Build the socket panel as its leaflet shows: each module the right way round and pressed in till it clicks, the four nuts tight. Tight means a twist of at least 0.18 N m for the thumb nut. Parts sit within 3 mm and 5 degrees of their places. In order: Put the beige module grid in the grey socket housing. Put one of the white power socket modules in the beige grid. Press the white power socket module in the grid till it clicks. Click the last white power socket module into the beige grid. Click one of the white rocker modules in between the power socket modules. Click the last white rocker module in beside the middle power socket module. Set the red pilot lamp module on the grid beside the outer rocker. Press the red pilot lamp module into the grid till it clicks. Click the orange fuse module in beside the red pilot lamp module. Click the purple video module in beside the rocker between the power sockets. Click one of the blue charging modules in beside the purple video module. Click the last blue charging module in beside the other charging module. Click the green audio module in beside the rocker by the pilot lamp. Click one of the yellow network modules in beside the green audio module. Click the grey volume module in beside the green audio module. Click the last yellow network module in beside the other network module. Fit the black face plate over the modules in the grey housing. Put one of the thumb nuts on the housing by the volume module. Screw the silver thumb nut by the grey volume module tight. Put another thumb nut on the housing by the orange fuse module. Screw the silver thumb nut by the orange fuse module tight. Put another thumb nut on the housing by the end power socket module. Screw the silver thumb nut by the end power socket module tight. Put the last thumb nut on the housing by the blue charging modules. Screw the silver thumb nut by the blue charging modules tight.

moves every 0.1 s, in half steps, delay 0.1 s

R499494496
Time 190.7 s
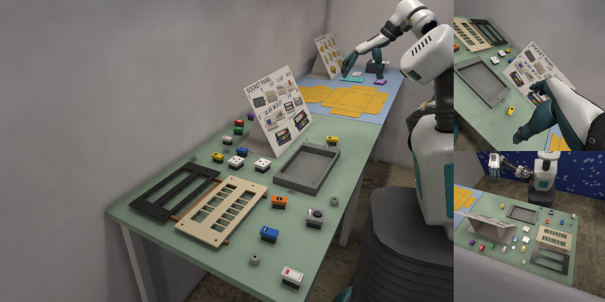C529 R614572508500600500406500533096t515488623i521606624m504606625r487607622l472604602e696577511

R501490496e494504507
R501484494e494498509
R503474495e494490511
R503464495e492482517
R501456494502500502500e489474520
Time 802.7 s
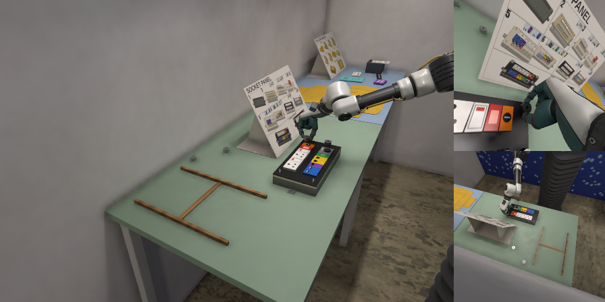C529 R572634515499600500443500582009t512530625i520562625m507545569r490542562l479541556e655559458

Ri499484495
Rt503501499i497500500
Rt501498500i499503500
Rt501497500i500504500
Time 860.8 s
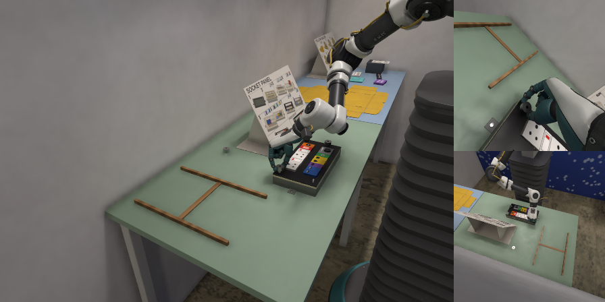C529 R537633460500600500407500536000t502536624i529559626m507544569r490541563l479541556e600557516

Rt513508498i493488495
Rt513509497i493487494
hold
Rt512512496i495486494
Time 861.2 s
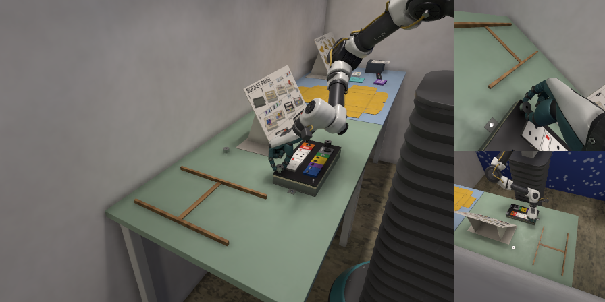C529 R537633460499600500407500536005t506533624i524561626m507544569r490541563l479541556e600557516

Rt512513495i496485494
Rt511514495i496485494
Ri498484495
Rt503497500i498501500
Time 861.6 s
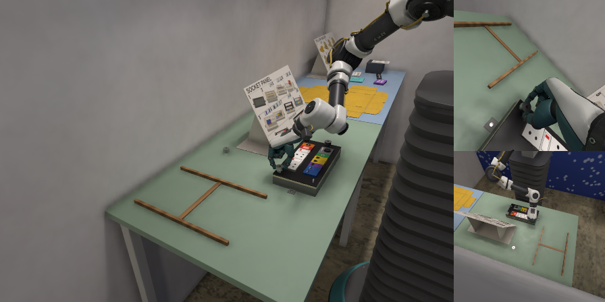C529 R537634460500600500407500536008t513530624i517563626m507544569r490541563l479541556e600557516

Rt501495500i500504500
Rt499495500i501504500
Rt494497500i505502500
Rt489501500i511498500
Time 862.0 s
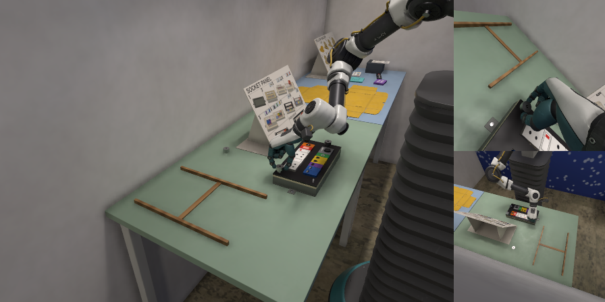C529 R537633460500600500407500536014t515526624i516567626m507544569r490541563l479541556e600557516

Rt486505500i513494500
Rt489508500i510493500
Rt497510500i503492499
Rt507513499i496488497
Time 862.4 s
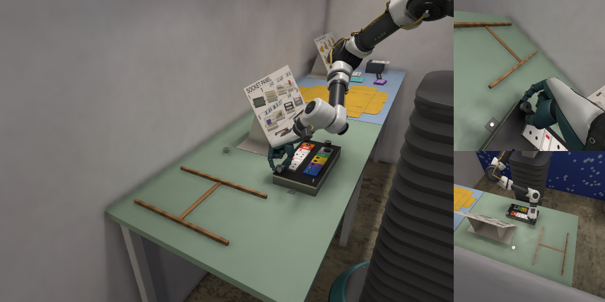C529 R537633460500600500407500536009t501529624i529562626m507544569r490541563l479541556e600557516

Rt512515498i492484495
Rt513508499i493487496
hold
Rt512508498i493487495
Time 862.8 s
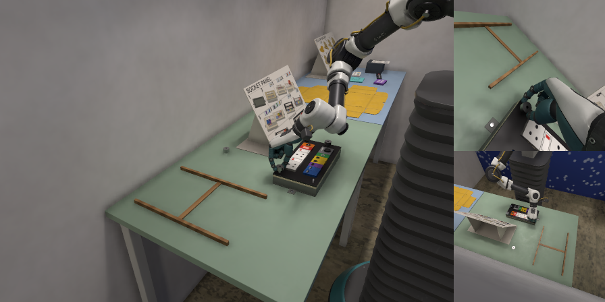C529 R537633460500600500407500536001t503536624i528559626m507544569r490541563l479541556e600557516

Rt511510497i493487494
Rt511511496i493486494
Rt511512495i494486494
Rt511513495i495485494
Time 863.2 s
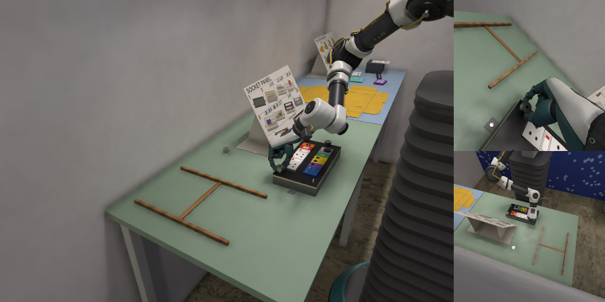C529 R537633460500600500407500536006t508532625i524562626m507544569r490541563l479541556e600557516

Ri496485494
Rt508515495
Rt502499500i498500500
Rt500496500i500503500
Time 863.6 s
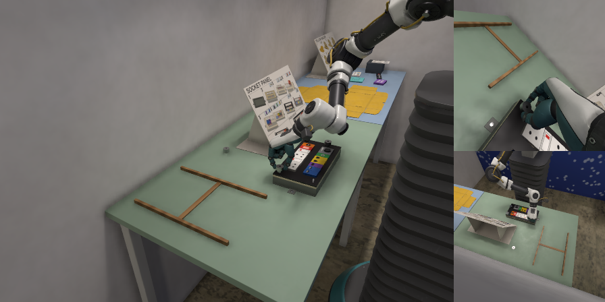C529 R537634460500600500407500536009t516530624i516563625m507544569r490541563l479541556e600557516

Rt499495500i500504500
Rt496497499i503503499
Rt491500500i509500500
Rt486504500i513496500
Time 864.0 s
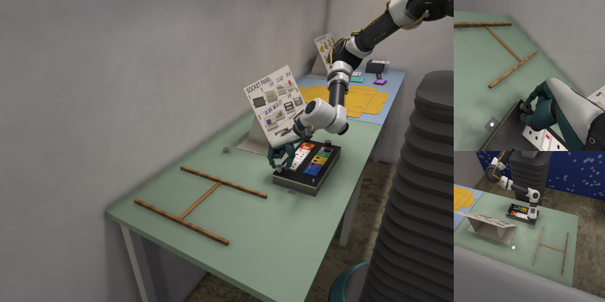C529 R537633460500600500407500536015t515525624i516567625m507544569r490541563l479541556e600557516

Rt487507500i513493500
Rt494508499i506492499
Rt503511499i498489498
Rt510514498i493486496
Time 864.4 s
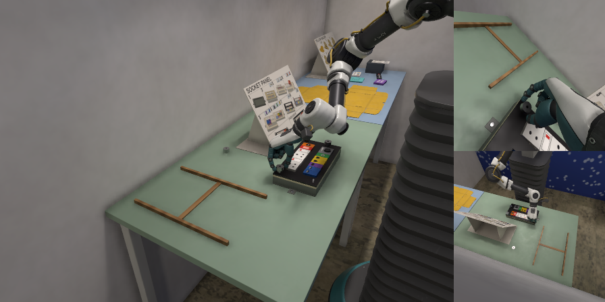C529 R537633460500600500407500536007t500531624i531561625m507544569r490541563l479541556e600557516

Rt511514498i492485495
Rt511508499i493488496
Rt512508499
Rt512509498i493488495
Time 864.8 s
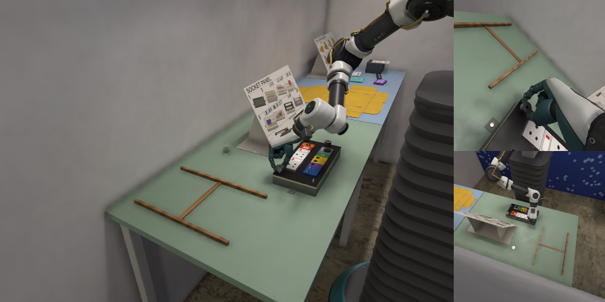C529 R537633460500600500407500536001t503536624i528558626m507544569r490541563l479541556e600557516

Rt512510497
Rt512511496i493487494
Rt512513495i494486494
Rt512514495
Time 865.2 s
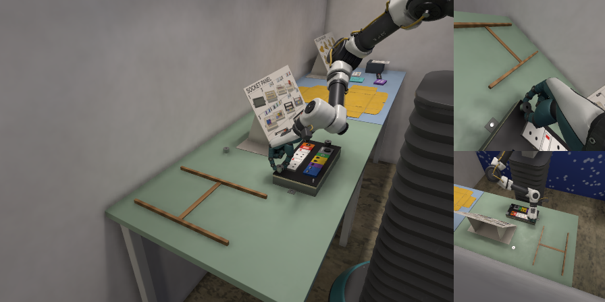C529 R537633460500600500407500536006t507532624i523561626m507544569r490541563l479541556e600557516

Ri497485495
Rt508516495
Rt502498500i498502500
Rt500495500i499505500
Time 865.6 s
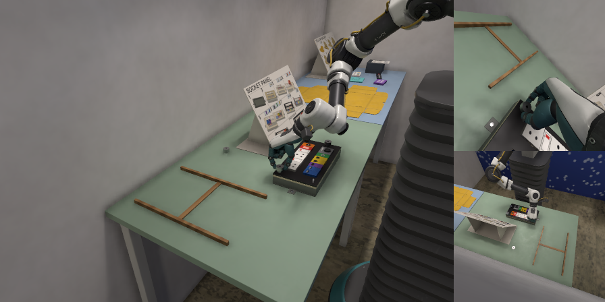C529 R537633460500600500407500536010t515529625i516563626m507544569r490541563l479541556e600557516

Rt498496500i502504500
Rt493498499i507502499
Rt488503500i512497500
Rt486506500i513494500
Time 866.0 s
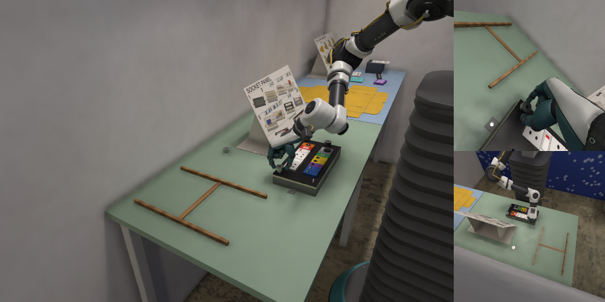C529 R537633460500600500407500536016t514525624i518567626m507544569r490541563l479541556e600557516

Rt490508500i509493500
Rt499510499i501491498
Rt508513499i495487497
Rt512514498i492484495
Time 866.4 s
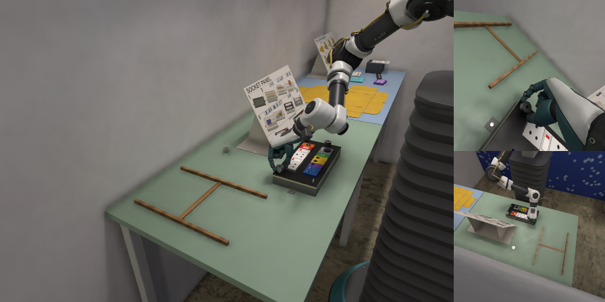C529 R537633460500600500407500536004t500533624i531560625m507544569r490541563l479541556e600557516

Rt512508499i493487496
hold
Rt512508498i493488495
Rt513510497i493487494
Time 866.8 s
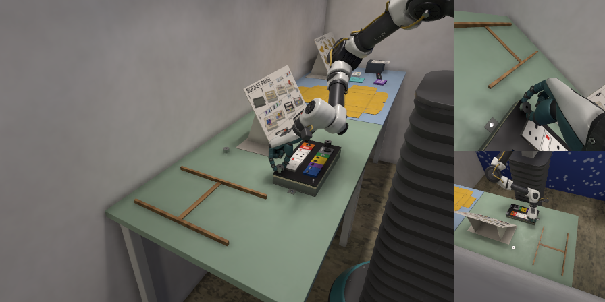C529 R537633460500600500407500536002t504535624i528559626m507544569r490541563l479541556e600557516

Ri493487494
Rt513512496i494486494
Rt512513495i494485494
R501498496t511514495
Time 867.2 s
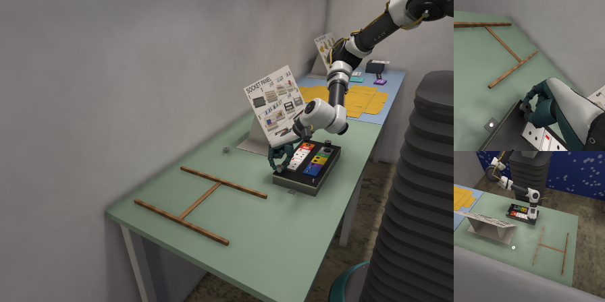C529 R537633460500600500407500536006t508532624i522562626m507544569r490541563l479541556e600557516

Ri498484495
Rt503498500i499501500
Rt501495500i500504500
Rt500495500i500504500
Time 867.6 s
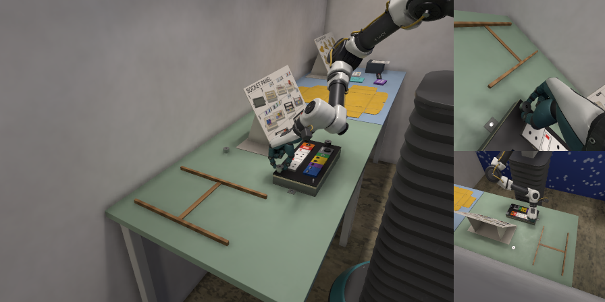C529 R537634460500600500407500536009t515530624i515563626m507544569r490541563l479541556e600557516

Rt496497500i504502500
Rt490501500i510499500
Rt486505500i513495500
Rt488507500i512494500
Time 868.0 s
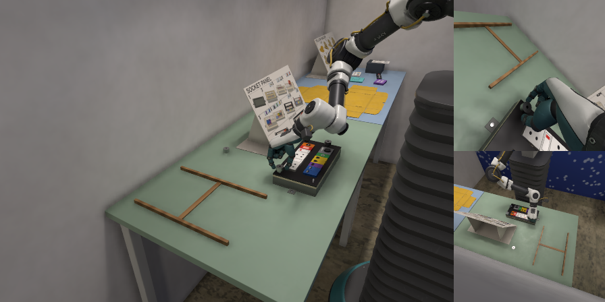C529 R537633460500600500407500536015t511525624i520567626m507544569r490541563l479541556e600557516

Rt496509499i505492499
Rt505512499i497489498
Rt511515498i492485496
Rt513509499
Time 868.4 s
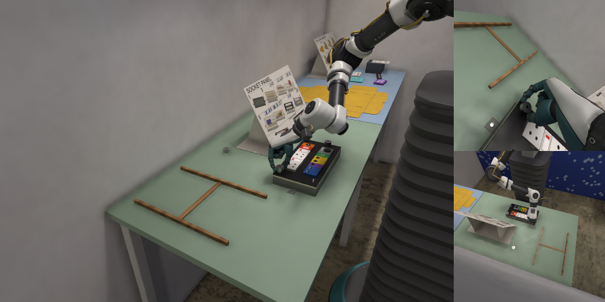C529 R537634460500600500407500536002t502535624i530559625m507544569r490541563l479541556e600557516

Ri493488495
Rt512508498
Rt512510497i494487494
Rt511511496i494486494
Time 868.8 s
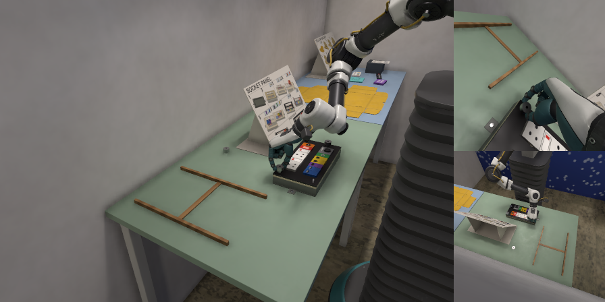C529 R537633460500600500407500536004t506533625i526561626m507544569r490541563l479541556e600557516

Rt511512496i494486494
Rt511513495i495485494
Ri496485494
Rt508515495
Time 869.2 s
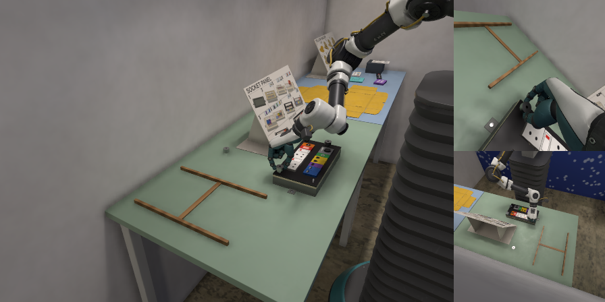C529 R537634460500600500407500536008t511530624i520563626m507544569r490541563l479541556e600557516

Rt502499500i496500500
Rt501497500i498503500
Rt500495500i499504500
Rt498497500i502503500
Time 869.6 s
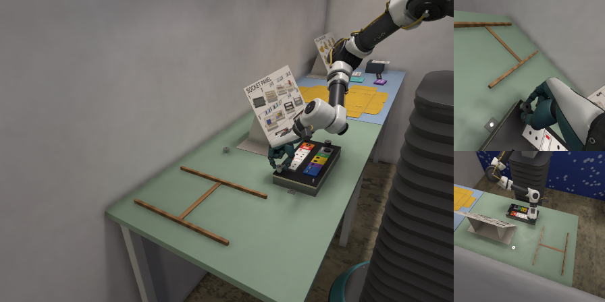C529 R537634460500600500407500536012t515528624i515565626m507544569r490541563l479541556e600557516

Rt492499500i507501500
Rt487503500i512497500
Rt486507500i513493500
Rt492508499i508492499
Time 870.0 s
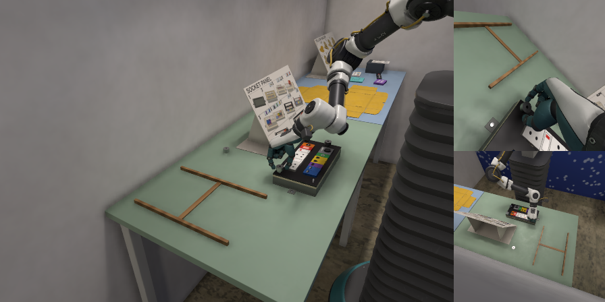C529 R537633460500600500407500536015t508526625i522566626m507544569r490541563l479541556e600557516

Rt501511499i500490498
Rt510514498i494487496
Rt512514498i492485495
Rt512508499i493488496
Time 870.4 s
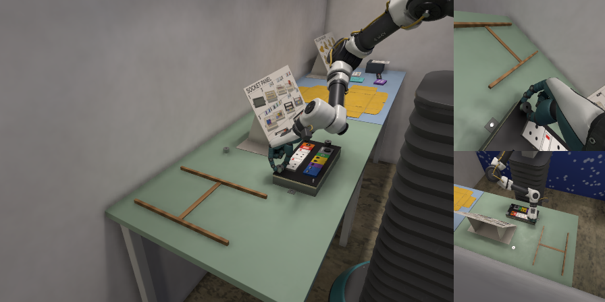C529 R537634460500600500407500536000t502536624i529558625m507544569r490541563l479541556e600557516

hold
Rt512508498i494488495
Rt512510497i494488495
Rt513511496i494487494
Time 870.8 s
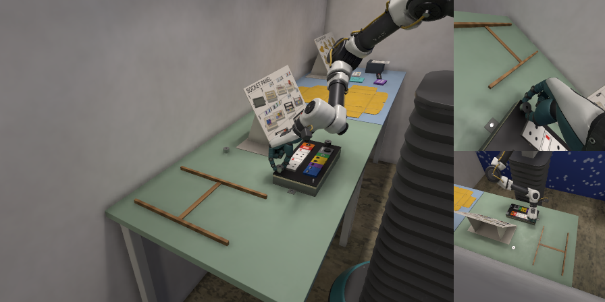C529 R537633460500600500407500536003t505534624i526560626m507544569r490541563l479541556e600557516

Ri494486494
Rt511514495
Rt510515495i497485495
R501498496
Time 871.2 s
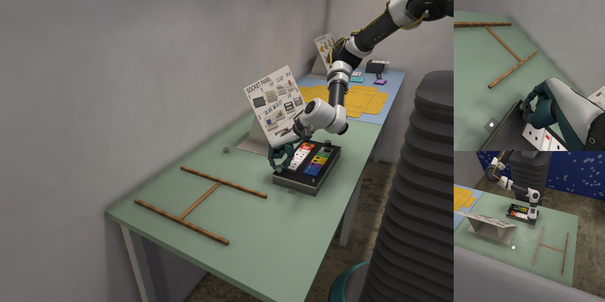C529 R537634460500600500407500536009t512530625i518562626m507544569r490541563l479541556e600557516

Rt502498500i498502500
Rt500496500i499505500
Rt499496500i501504500
Rt495498500i506502500
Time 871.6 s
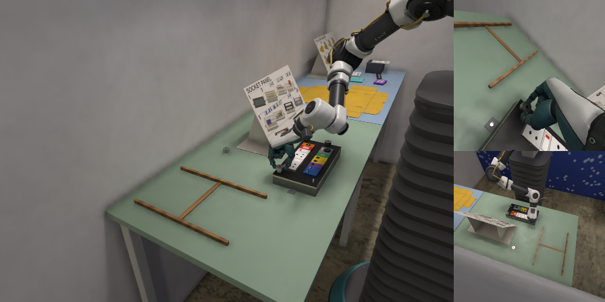C529 R537634460500600500407500536013t515527625i515565626m507544569r490541563l479541556e600557516

Rt489501500i511498500
Rt486505500i513495500
Rt489508499i510493499
Rt497510499i503491499
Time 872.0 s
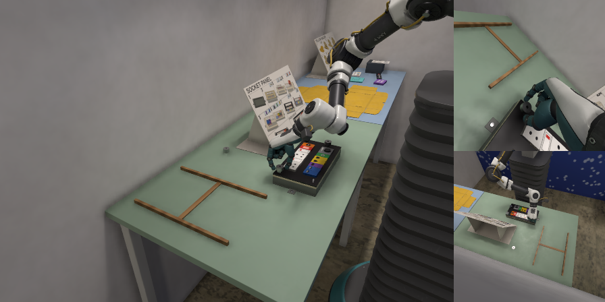C529 R537634460500600500407500536013t505527625i526565626m507544569r490541563l479541556e600557516

Rt506513498i496488497
Rt511514498i492485496
Rt513508499i493488496
Rt512508499
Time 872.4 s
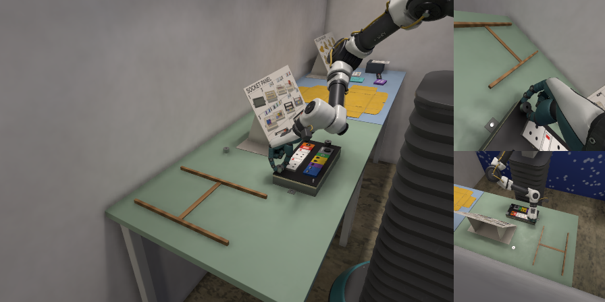C529 R537634460500600500407500536001t502536624i529558625m507544569r490541563l479541556e600557516

Rt512509498i494488495
Rt512510498i493488495
Rt513511496
Rt513512496i494487494
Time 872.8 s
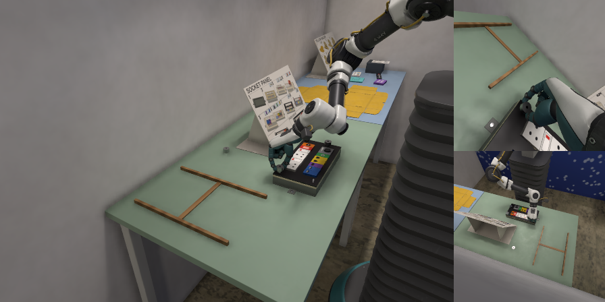C529 R537633460500600500407500536004t505533624i526560626m507544569r490541563l479541556e600557516

Rt513513495i495486494
Ri496485494
Rt510515495i498485495
Rt503499500i497501500
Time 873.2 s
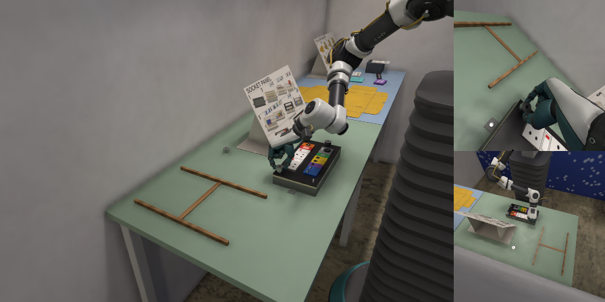C529 R537634460500600500407500536009t513530624i518563626m507544569r490541563l479541556e600557516

Rt501496500i498504500
Rt500495500i499505500
Rt497497500i503503500
Rt492500500i509500500
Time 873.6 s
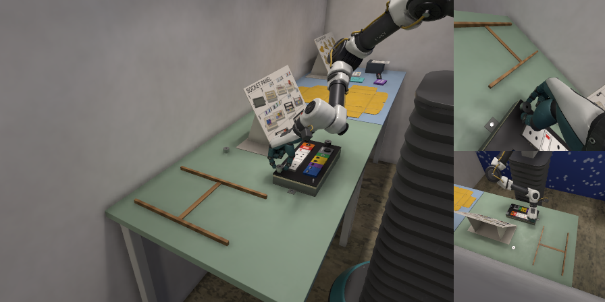C529 R537634460500600500407500536014t515526624i515566626m507544569r490541563l479541556e600557516

Rt487504500i513495500
Rt487507500i513493500
Rt493508500i506492499
Rt503511499i498489498
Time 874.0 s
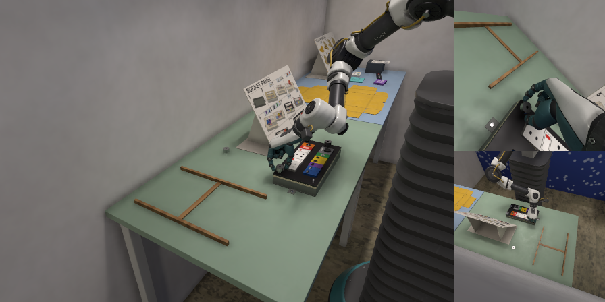C529 R537634460500600500407500536011t502528624i528563626m507544569r490541563l479541556e600557516

Rt511514498i493486496
Rt512514498i492484495
Rt512508499i493488496
Ri493488495
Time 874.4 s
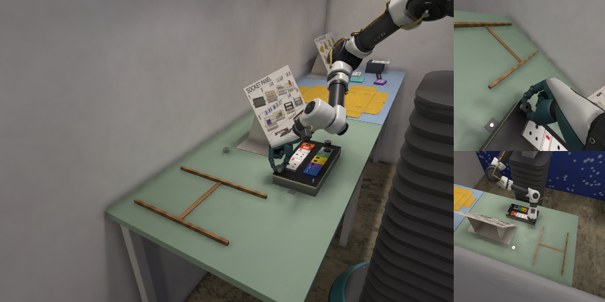C529 R537634460500600500407500536000t503536624i529559626m507544569r490541563l479541556e600557516

Rt512508498
Rt513509497i494487494
Rt513510496i494486494
Rt512511495i494486494
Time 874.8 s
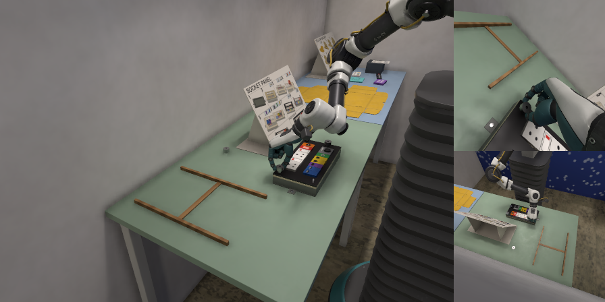C529 R537634460500600500407500536004t506534624i525561626m507544569r490541563l479541556e600557516

Rt511513495i495485494
Rt510514495
Ri499485495
Rt502496500i499502500
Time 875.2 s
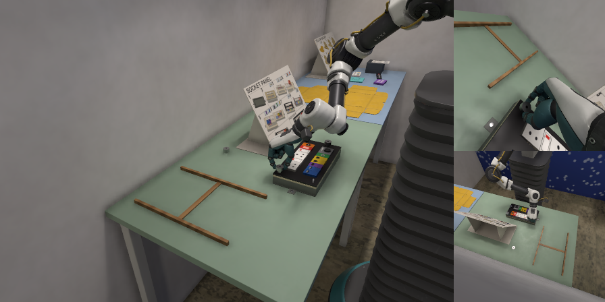C529 R537634460500600500407500536008t513531624i516563625m507544569r490541563l479541556e600557516

Rt501494500i500505500
Rt499494500i502505500
Rt494498500i507502500
Rt488503500i511497500
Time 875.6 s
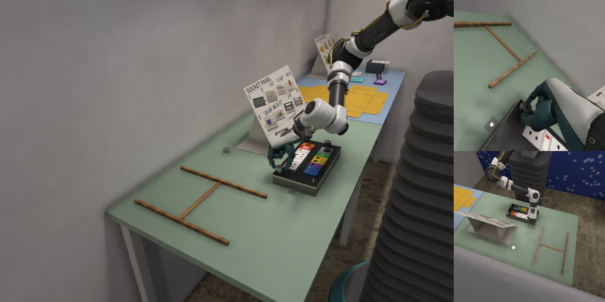C529 R537634460500600500407500536015t515526624i516567625m507544569r490541563l479541556e600557516

Rt486507500i513494500
Rt490508500i509492500
Rt499509500i501491499
Rt508513499i495487497
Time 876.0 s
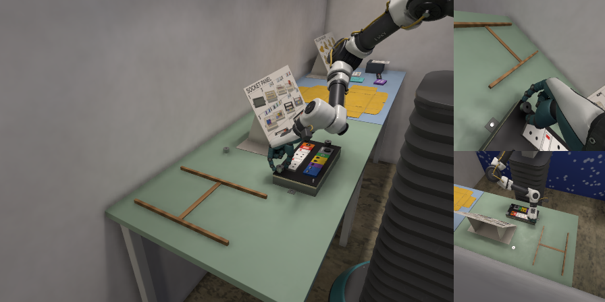C529 R537634460500600500407500536008t501530624i530562626m507544569r490541563l479541556e600557516

Rt512514498i492484495
Rt512508499i493487496
Ri493488495
Rt512508498
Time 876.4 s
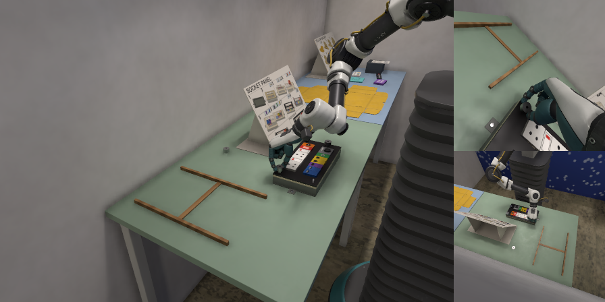C529 R537634460500600500407500536001t503536624i529559626m507544569r490541563l479541556e600557516

Rt512510497i493487494
Rt512511496i493487494
Rt512512495
Rt510514495i495485494
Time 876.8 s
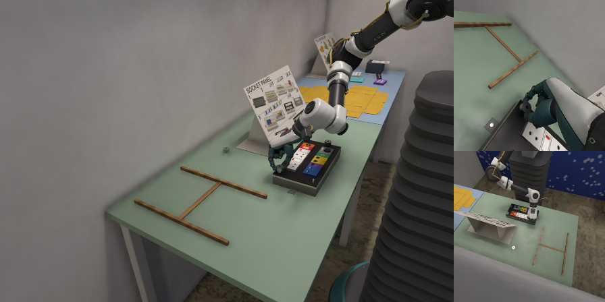C529 R537634460500600500407500536006t509532625i523562626m507544569r490541563l479541556e600557516

R501498496t509515495
hold
Rt501499500i498501500
Rt500496500i499504500
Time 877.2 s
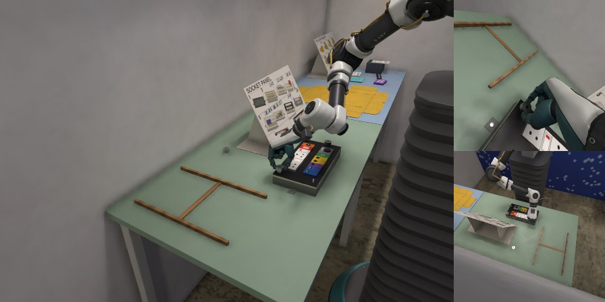C529 R537634460500600500407500536009t515530624i516563626m507544569r490541563l479541556e600557516

Rt500495500i500504500
Rt496497500i504503500
Rt490501500i510499500
Rt486505500i513495500
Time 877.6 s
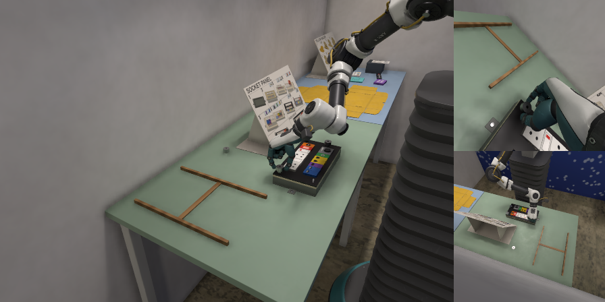C529 R537634460500600500407500536016t515525625i517567626m507544569r490541563l479541556e600557515

Rt487507499i511493499
Rt495509499i504492499
Rt505512499i497489498
Rt511514498i493485496
